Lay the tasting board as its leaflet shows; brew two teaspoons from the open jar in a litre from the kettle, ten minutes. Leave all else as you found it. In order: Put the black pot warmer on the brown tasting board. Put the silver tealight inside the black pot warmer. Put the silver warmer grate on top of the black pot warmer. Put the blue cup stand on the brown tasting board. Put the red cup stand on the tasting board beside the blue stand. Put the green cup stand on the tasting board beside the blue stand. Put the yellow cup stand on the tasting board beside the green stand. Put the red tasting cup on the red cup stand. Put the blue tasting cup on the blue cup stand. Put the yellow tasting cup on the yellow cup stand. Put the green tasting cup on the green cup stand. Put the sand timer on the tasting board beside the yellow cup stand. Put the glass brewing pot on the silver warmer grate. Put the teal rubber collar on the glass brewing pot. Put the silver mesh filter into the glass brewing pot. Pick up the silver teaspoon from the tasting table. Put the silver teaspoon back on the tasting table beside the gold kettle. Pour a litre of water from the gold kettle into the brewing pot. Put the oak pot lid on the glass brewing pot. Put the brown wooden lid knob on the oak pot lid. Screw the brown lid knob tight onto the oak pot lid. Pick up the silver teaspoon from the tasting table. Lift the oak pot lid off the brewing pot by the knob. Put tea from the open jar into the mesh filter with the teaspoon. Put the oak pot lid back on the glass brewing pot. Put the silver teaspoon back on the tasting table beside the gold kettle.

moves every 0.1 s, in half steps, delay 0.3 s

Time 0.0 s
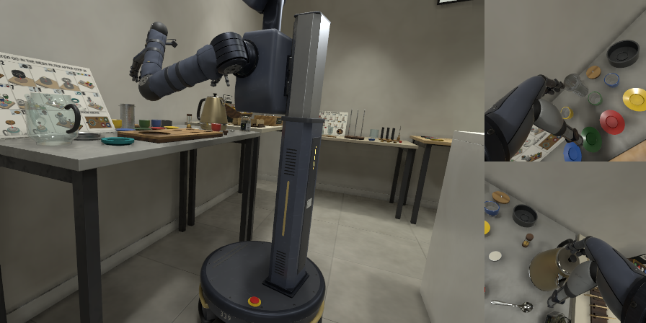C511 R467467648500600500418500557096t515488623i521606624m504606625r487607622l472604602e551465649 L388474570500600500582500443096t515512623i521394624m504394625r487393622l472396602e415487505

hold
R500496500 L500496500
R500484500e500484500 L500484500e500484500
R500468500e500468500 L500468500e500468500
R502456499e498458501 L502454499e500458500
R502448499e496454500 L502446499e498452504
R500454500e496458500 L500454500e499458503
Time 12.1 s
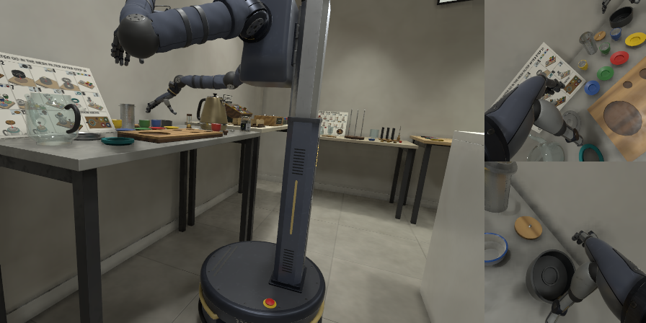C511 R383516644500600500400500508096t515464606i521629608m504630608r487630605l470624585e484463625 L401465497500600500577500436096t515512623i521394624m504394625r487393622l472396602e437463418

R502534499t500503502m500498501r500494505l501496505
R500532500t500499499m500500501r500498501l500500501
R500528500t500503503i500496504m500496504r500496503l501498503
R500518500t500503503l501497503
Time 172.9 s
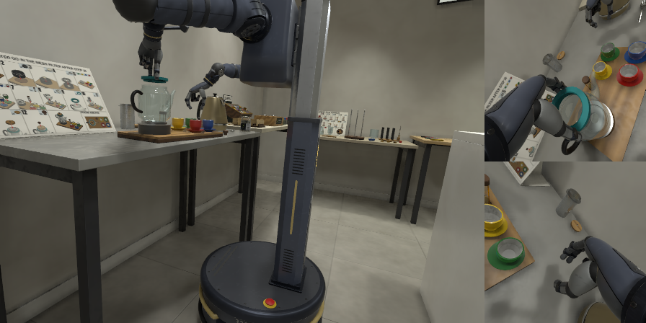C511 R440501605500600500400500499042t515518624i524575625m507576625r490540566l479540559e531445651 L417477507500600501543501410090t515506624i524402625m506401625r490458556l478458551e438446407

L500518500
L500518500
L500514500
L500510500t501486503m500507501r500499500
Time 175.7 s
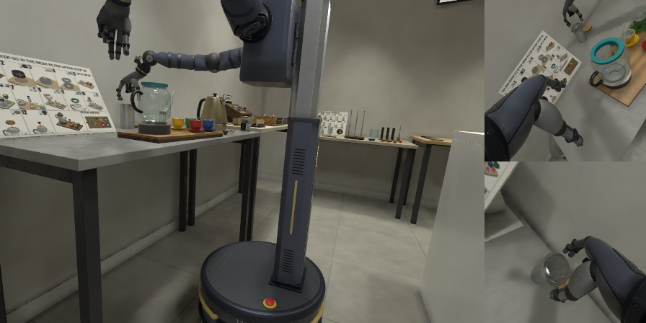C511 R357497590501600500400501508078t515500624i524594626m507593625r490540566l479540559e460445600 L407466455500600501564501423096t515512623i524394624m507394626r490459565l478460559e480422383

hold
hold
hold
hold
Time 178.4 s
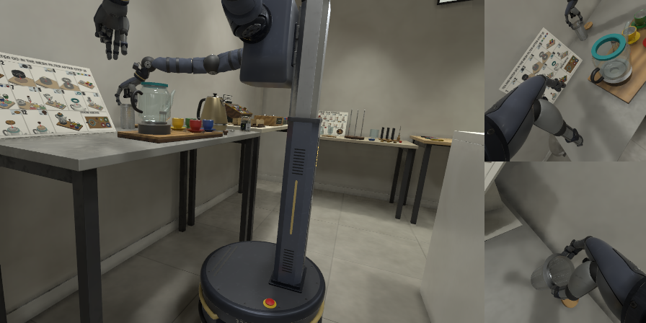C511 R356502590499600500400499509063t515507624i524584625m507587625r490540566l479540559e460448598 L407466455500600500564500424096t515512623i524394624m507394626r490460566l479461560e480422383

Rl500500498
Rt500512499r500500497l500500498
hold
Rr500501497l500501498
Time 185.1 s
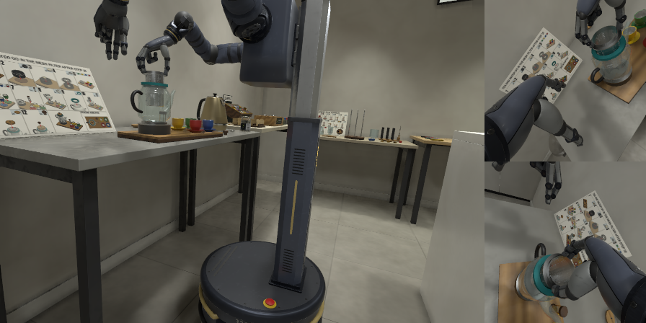C511 R417474507498600499409498458062t514508624i524583626m507587625r490543556l478542551e458438596 L407467455500600500564500424096t515512623i524394624m507394626r490460566l479461560e481422383

R501510502
R500502500
Rt502512500
R500502500
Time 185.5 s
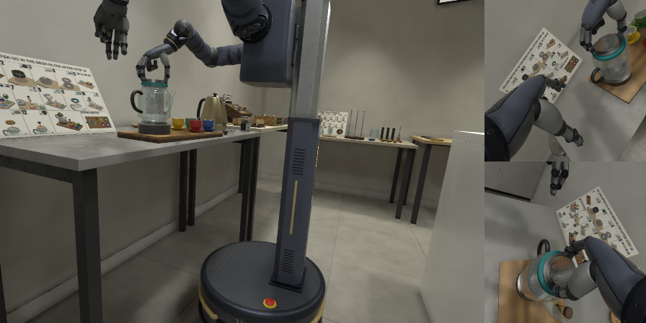C511 R417478507498600499409498458062t513508624i523583626m507587625r490543556l478542551e458440597 L407466455500600500564500424096t515512623i524394624m507394626r490460566l479461560e480422383

hold
Rt501510500i500496500m500494500
Rt500503500i500499500m500498500
Rt500499500i500501500m500501500
Rt500498500i500502500m500502500
Rt500496500i500504500m500504500
Rt500495500i500505500m500505500
Rt501491500i500510500m500506500r500498504l500499504
Rt501491500i500507500m500503500r500499504l500499503
Rt502493500r500498507l501498506
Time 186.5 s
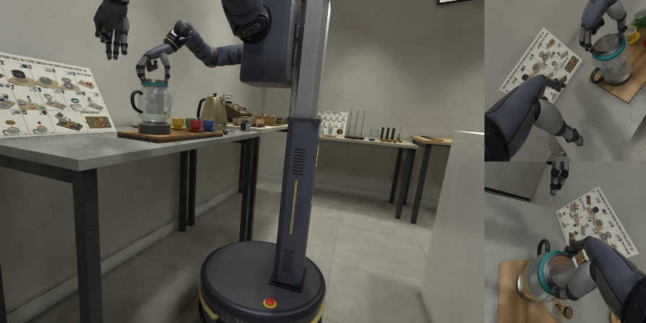C511 R417478507498600499409498458067t513506624i524586626m507590626r490543556l478542551e458440597 L407466455500600500564500424096t515512623i524394624m507394626r490460566l479461560e481422383

Rt501500500r500499504l500499503
Rr500500503l500500503
Rt500503500r500500502l500500502
R500494500r500500502
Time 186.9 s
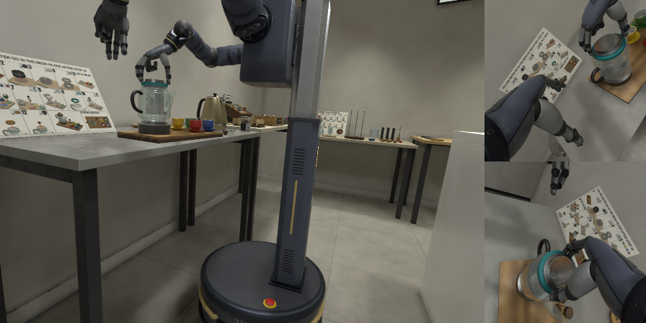C511 R417479507499600499409498458082t514497624i524594626m507594626r490541560l478540555e458440597 L407467455500600500564500424096t515512623i524394624m507394626r490460566l479461560e481422383

R500474500r500500502
R499458503r500500502l501500501
R491470513500502500500
R482494528502506499500r500499501
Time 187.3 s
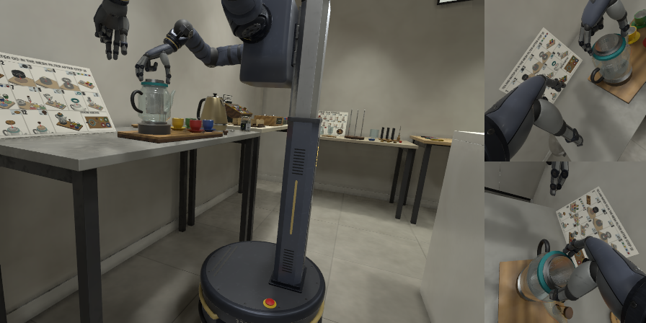C511 R417476507499600499409498458080t515499624i524594626m507594626r490541565l478539559e458439597 L407467455500600500564500424096t515512623i524394624m507394626r490460566l479461560e481422383

R479514556503508501500
R483524582503512501500
R497532596504518500500e534508569
R513536600504520500500
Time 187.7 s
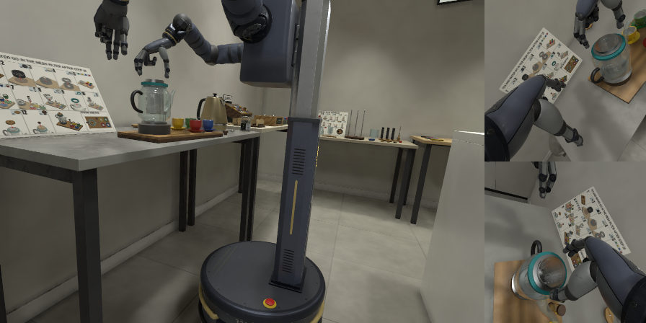C511 R414473511499600500408499460079t515499624i524594626m507594626r490540566l479539559e459437598 L407467455500600500564500424096t515512623i524394624m507394626r490460566l479461560e481422383

R524536598504520500500
R532538596506520498500
R534540595506518498500
R535538594504518500500
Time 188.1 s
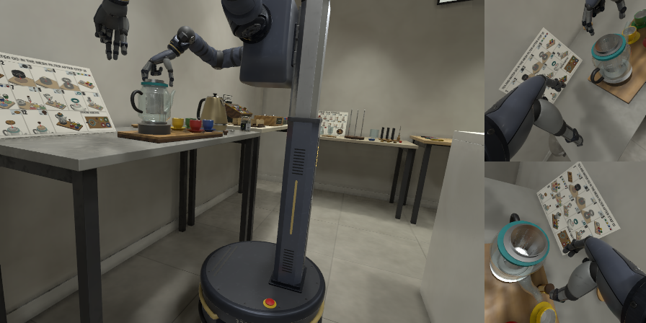C511 R416481535499600503403499474079t515499624i524594626m507594626r490540566l479539559e468441616 L407466455500600500564500423096t515512623i524394624m507394626r490460566l479461560e481422383

R539538591503518498500e564512561
R541540592503516498500e570508558
R543540591504516500500e574510553
R545538590506518498500e576510549
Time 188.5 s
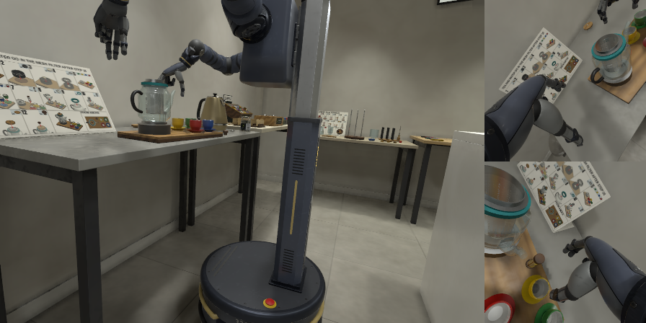C511 R423490556500600506401501488079t515499624i524594626m507594626r490540566l479539559e482445630 L407466455500600500564500424096t515512623i524394624m507394626r490460566l479461560e481422383

R547538589506518498500e578504545
R548540588504518500500
R552540586504518500500
R555538584504516500500
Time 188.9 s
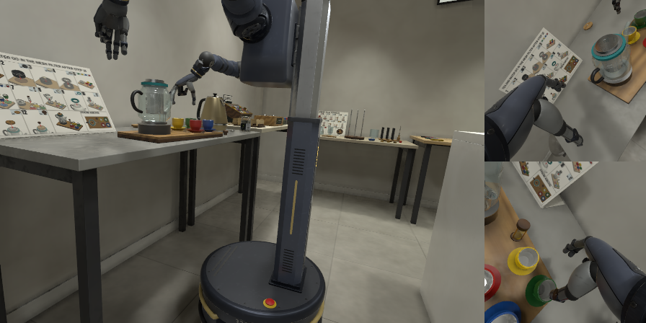C511 R432497574501600509400501500079t515499624i524594626m507594626r490540566l479539559e494447639 L407466455500600500564500424096t515512623i524394624m507394626r490460566l479461560e481422383

R557538582504516500500
R558540584504518500500
R560540580503518498500
R563538578503518498500
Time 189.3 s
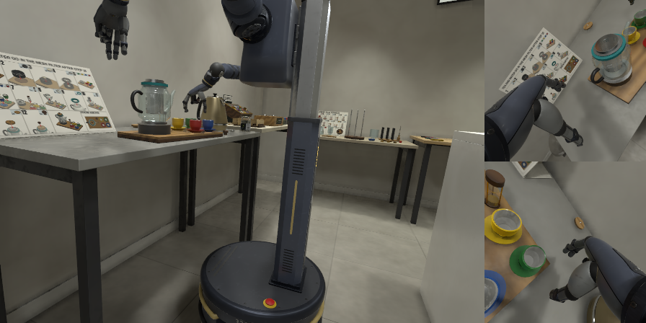C511 R445507595503599512401501515079t515499624i524594626m507594626r490540566l479539559e519448649 L407466455500600500564500424096t515512623i524394624m507394626r490460566l479461560e481422383

R566538574506520498500
R571538568506520498500
R579536554504518500500
R580532542503514501500
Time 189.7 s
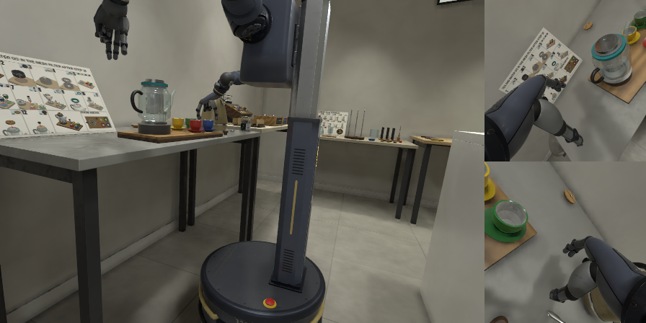C511 R457515611505599514404501527079t515499624i524594626m507594626r490540566l479539559e534446651 L407466455500600500564500423096t515512623i524394624m507394626r490460566l479461560e481422383

R563522524503510501500
R540512508502508499500
R519506500502504499500
hold
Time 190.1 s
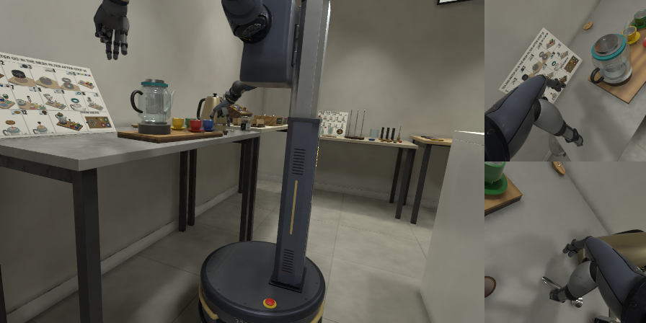C511 R475523622507598517408500539079t515499624i524594626m507594626r490540566l479539559e553440650 L407466455500600500564500423096t515512623i524394624m507394626r490460566l479461560e480422383

R500500500
hold
hold
Rt500499500i499502500m499494499
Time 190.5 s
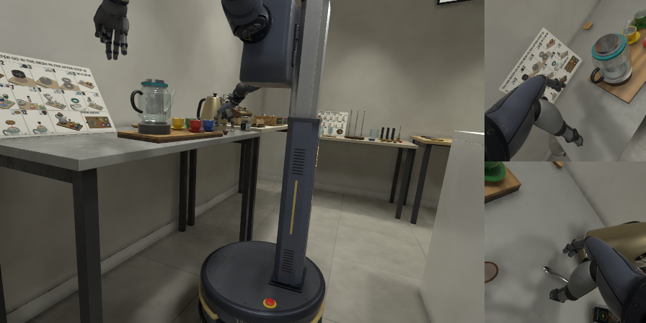C511 R478523623508598517409500541079t515499624i524594626m507594626r490540566l479539559e554440649 L407466455500600500564500423096t515512623i524394624m507394626r490460566l479461560e480422383

Rt500495500i496506499m498476492
Rt500491500i493509499m498456471
Rt500491499i493509498m500459455
Rt500494499i498505499m499477462
Rt500497499i497502499m500493482
Rm501498493
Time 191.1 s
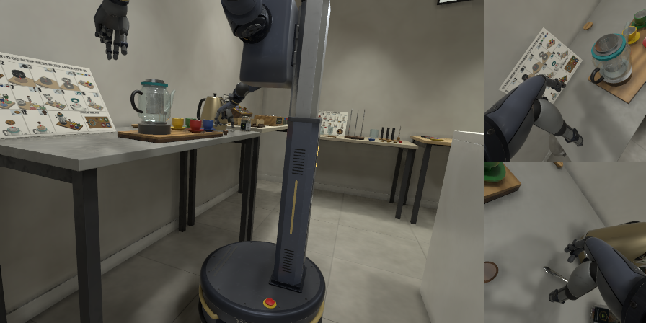C511 R478523623508598517409500541074t515494624i520601625m506567615r490540566l479539559e554440649 L407467455500600500564500424096t515512623i524394624m507394626r490460566l479461560e480422383

Rm501500496
Rt500503501i499497501m501500496
hold
R500502500t500509501i500497501
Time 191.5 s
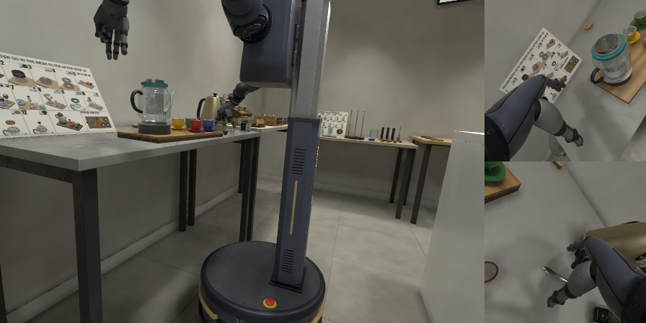C511 R478523623508598517409500541071t515488623i515605624m506543577r490540566l479539559e554440649 L407466455500600500564500424096t515512623i524394624m507394626r490460566l479461560e480422383

Ri500490501
R500502500t500509500i500488501
R500502500t500509498i500489497
R502502499t500512491i500490490
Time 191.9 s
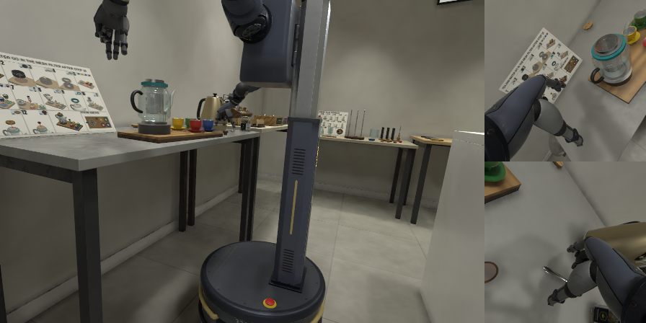C511 R478524623508598517409500541063t515495624i515602625m506543574r490540566l479539559e554440649 L407466455500600500564500424096t515512623i524394624m507394626r490460566l479461560e480422383

R502502499t501514483i501488482
R500504500i501490486
R501506502498500501500t500511490i501491492
R501510502t500511496i501490498
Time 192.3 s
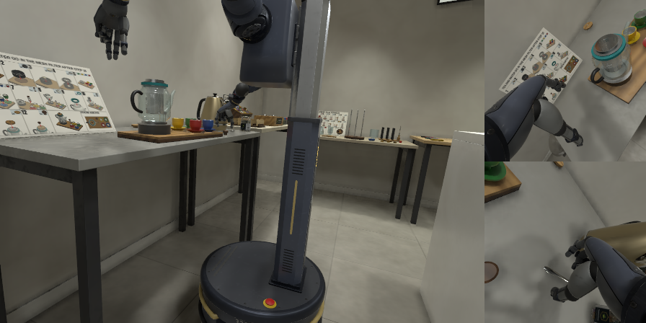C511 R478524622508598517409500541040t516509619i515584619m506543574r490540566l479539559e554440649 L407466455500600500564500424096t515512623i524394624m507394626r490460566l479461560e480422383

R500524500t501510499i501495500
R499538498t501508500i501495500
R500538500t500500501i500499500
R500532500t499496500i500496499m500500499r500500499l500500499e483508503
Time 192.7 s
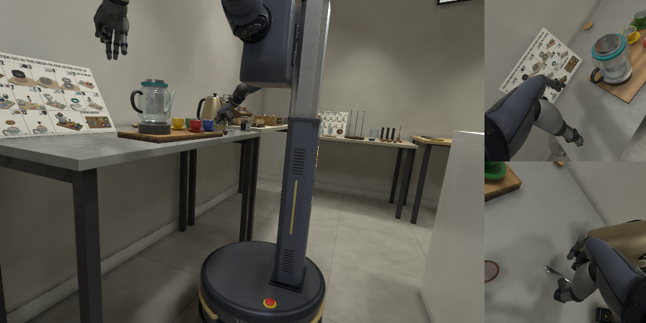C511 R478525623507598517409500541022t516521607i517572608m506543574r490540566l479539559e554440649 L407466455500600500564500424096t515512623i524394624m507394626r490460566l479461560e480422383

R500520500t500499500i500497500m500501500r500501500l500499500
R500510500t501503499m500500501
Rm500500501l500500501
Rt500502499i500497499m500500499r500500499l500501500
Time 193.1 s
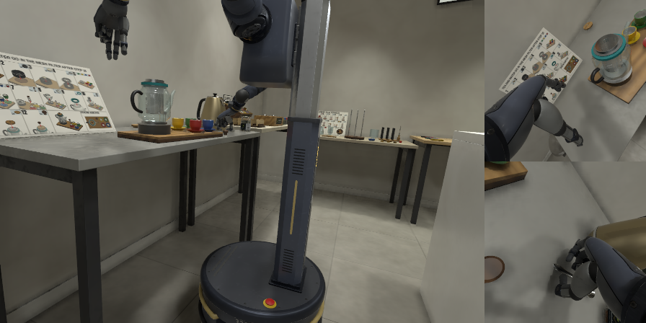C511 R478534622507598516409500541016t516524607i517567607m506543574r490540566l479539559e549444650 L407466455500600500564500424096t515512623i524394624m507394626r490460566l479461560e480422383

R500500500t500501500i500499500m500500499r500499500
Rt500501500i500498499r500500499l501500500
Ri500501500m500500501r500500501
R500502500
R500504500t500503500i500496500
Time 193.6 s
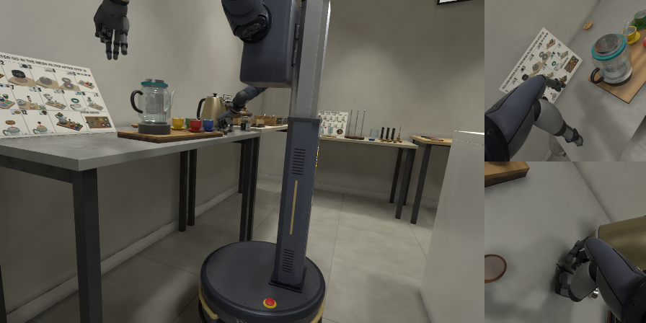C511 R478535622507598517409500541011t517528606i518565608m506543573r490540566l478540559e549444650 L407466455500600500564500424096t515512623i524394624m507394626r490460566l479461560e481422383

Rt500504500
Rt500504500
Rt500503500i500496500
Ri500496500
Rt500502500i500496500
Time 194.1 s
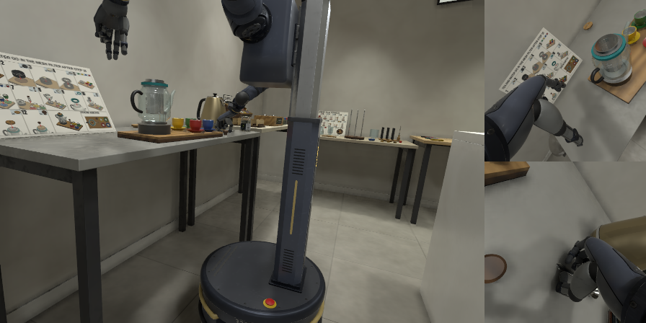C511 R478535623507598517409500541007t517531606i518562607m506543574r490540567l479539560e549444650 L407466455500600500564500424096t515512623i524394624m507394626r490460566l479461560e481422383

Rt500502500i500496500
Rt500503500i500496500
Rt500501500i500498500
Rt500501499i500498499m500500499r500500499
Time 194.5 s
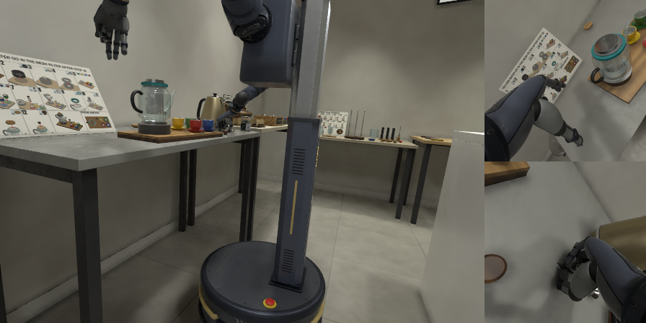C511 R478535622507598517409500541001t517534606i518558607m506543574r490540567l479539560e549444650 L407466455500600500564500424096t515512623i524394624m507394626r490460566l479461560e481422383

Rt501502498i501497498m500500497r500500497l500500498
Rt501504498i501496498
Rm500500497r500500497l500500497
R500502500t500503499m500500497r500500497
Rl500501498
Rr500501498
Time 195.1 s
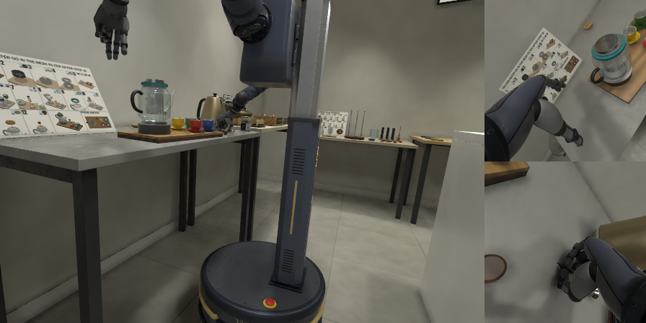C511 R478535622507598517409500541000t518535606i519556607m506544572r490540564l479539558e549444650 L407466455500600500564500424096t515512623i524394624m507394626r490460566l479461560e481422383

Rm500500499
hold
hold
R501500502
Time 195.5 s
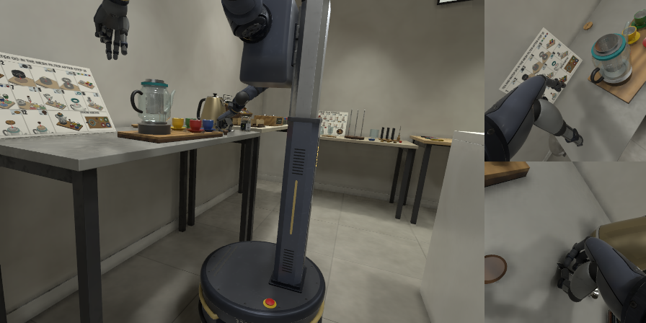C511 R477535622507598517409500541000t518536605i519555607m506544569r490540561l479540555e549444650 L407466455500600500564500424096t515512623i524394624m507394626r490460566l479461560e481422383

hold
hold
R500498500
R500492500
R500486500
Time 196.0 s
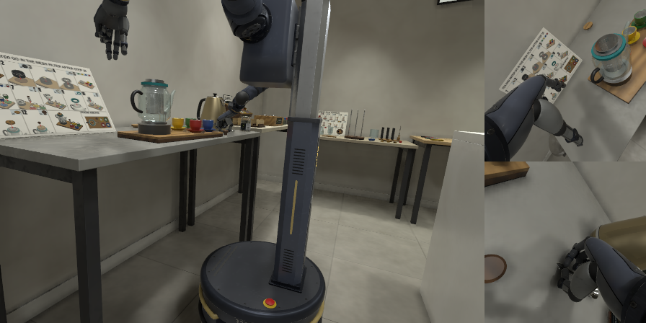C511 R478535622507598516409500541000t518536605i519555607m506544568r490541561l478540555e549444650 L407467455500600500564500424096t515512623i524394624m507394626r490460566l479461560e481422383

R500488500
R500492500
hold
R500498500
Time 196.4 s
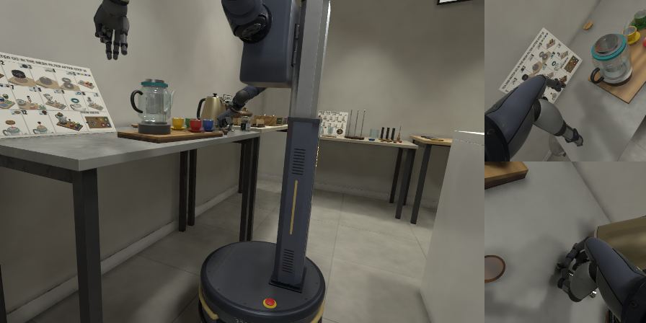C511 R478533622507598517409500541000t517536606i519555607m506544568r490541561l478540555e550443650 L407466455500600500564500424096t515512623i524394624m507394626r490460566l479461560e481422383

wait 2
R500496500497498499500
R503492501490496499500
R506484498481492500500
R510478496475488502500
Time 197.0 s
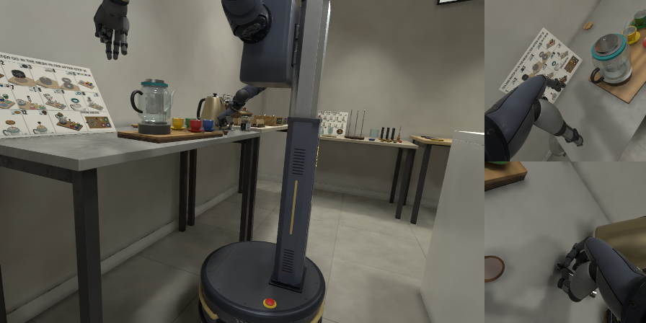C511 R478532622507598516409500540000t517536606i519554607m506544568r490541561l478540555e551442650 L407466455500600500564500424096t515512623i524394624m507394626r490460566l479461560e481422383

R511476498471486502500
R511476498469486500500
R510476496469486500500
R508476497468486501500
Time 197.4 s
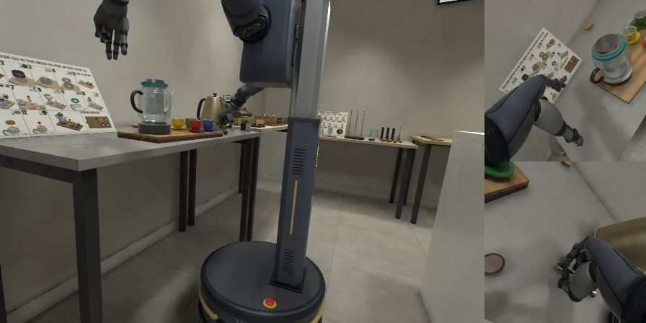C511 R479528621507600502406506533000t517536606i519554607m506544568r490541561l478540555e560435648 L407466455500600500564500424096t515512623i524394624m507394626r490460566l479461560e480422383

R506476498469486500500
R508476497471488502500
R510478496472488501500
R508480497472488501500
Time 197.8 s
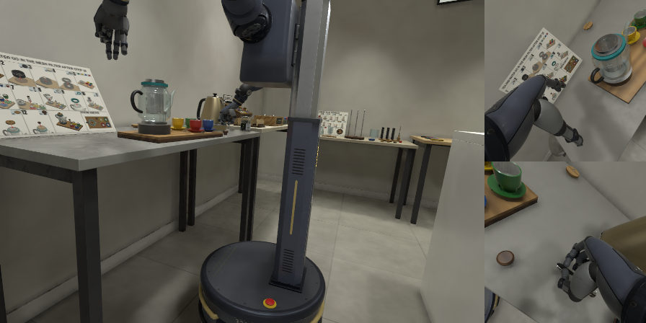C511 R481523620507598479403512521000t517536606i519554607m506544568r490541561l478540555e567430646 L407466455500600500564500424096t515512623i524394624m507394626r490460566l479461560e480422383

R507480496472488501500
R507478496469486500500
R508476495468486501500
R506476494468486501500
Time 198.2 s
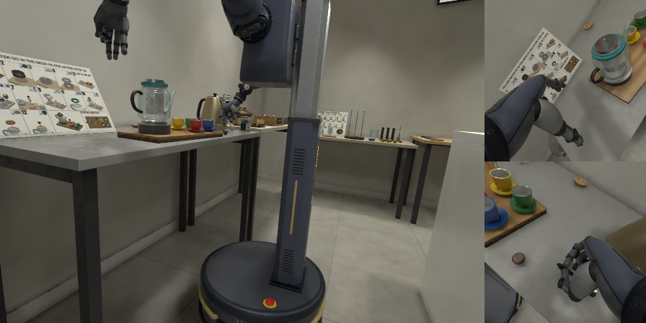C511 R483518619509591460401514509000t517536606i519554607m506544568r490541561l478540555e569428645 L407466455500600500564500424096t515512623i524394624m507394626r490460566l479461560e481422383

R508478495468486501500
R508478495468484501500
R506478494468486501500
R506478494468486501500
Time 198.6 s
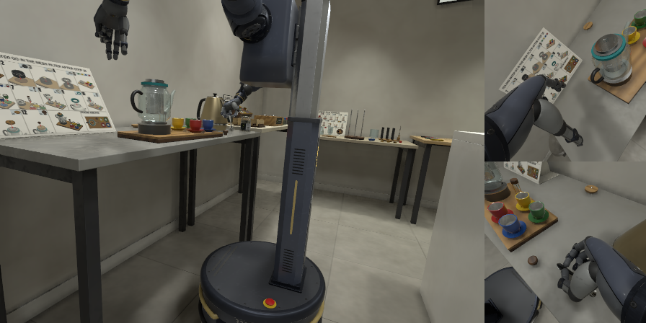C511 R485513617513582444401514498000t517536606i519554607m506544568r490541561l478540555e568429645 L407466455500600500564500423096t515512623i524394624m507394626r490460566l479461560e481422383

R507478496469486500500
R507478496469486500500
R506482494475488502500
R505490497484492501500t501503499i500497499
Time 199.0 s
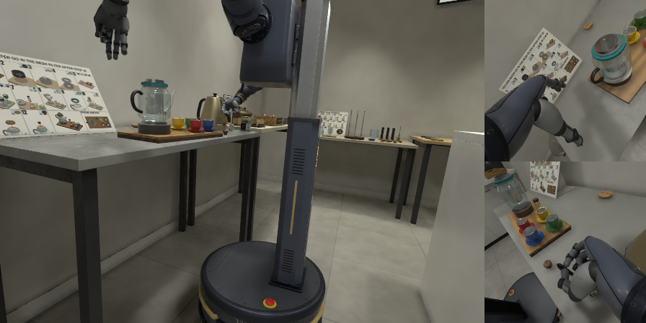C511 R487507615520564426402510482000t517536606i519554607m506544568r490541561l478540555e564432647 L407466455500600500564500424096t515512623i524394624m507394626r490460566l479461560e481422383

R503494498490496499500
hold
hold
hold
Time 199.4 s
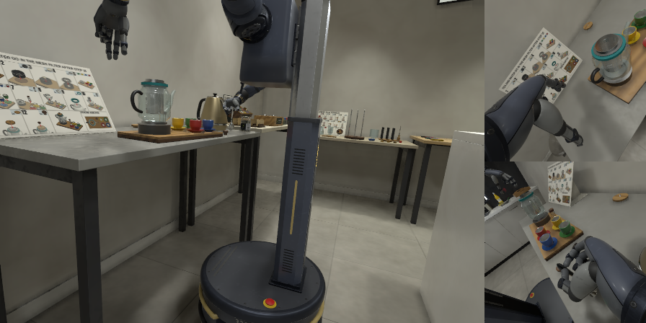C511 R488503614526551418404506473000t517536606i519554607m506544568r490541561l478540555e561434648 L407466455500600500564500424096t515512623i524394624m507394626r490460566l479461560e481422383

R504492507
R509480518
R516462533500498500500
R523450544500496500500
R530446555
